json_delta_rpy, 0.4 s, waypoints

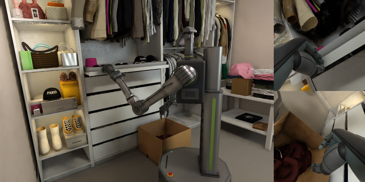R 282 -491 486, 6 -26 -96, 77 62 -12, 35, tips 18 19 148, 17 93 149, 7 51 88, -12 48 78, -25 46 71. L 776 -131 1051, 63 -64 -44, -31 32 -90, 4, tips 18 -45 148, 25 -66 149, 4 -67 149, -15 -68 145, -33 -69 130. Camera 117 1344 1222, 24 -94 -22, -97 -24 -5

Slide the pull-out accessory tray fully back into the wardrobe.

{"right": {"position": {"x": 0.0, "y": 0.1, "z": 0.0}, "thumb": {"thumb_x": -0.1, "thumb_y": -0.1, "thumb_z": 0.0}, "index": {"index_x": -0.3, "index_y": 0.7, "index_z": 0.6}, "middle": {"middle_x": -0.2, "middle_y": 0.1, "middle_z": -0.4}, "ring": {"ring_x": -0.1, "ring_y": -0.1, "ring_z": 0.1}, "little": {"little_x": -0.4, "little_y": 0.0, "little_z": -0.2}}, "left": {"position": {"x": 71.0, "y": -69.8, "z": -0.6}, "rotation": {"roll": -0.2, "pitch": -0.3, "yaw": 0.4}, "grip": 0.05, "thumb": {"thumb_x": 0.1, "thumb_y": -0.1, "thumb_z": 0.0}, "index": {"index_x": 0.2, "index_y": -4.2, "index_z": 1.1}, "middle": {"middle_x": 1.0, "middle_y": 0.0, "middle_z": 0.0}, "ring": {"ring_x": 0.0, "ring_y": 0.1, "ring_z": 0.0}, "little": {"little_x": 0.4, "little_y": 0.1, "little_z": 0.0}}}
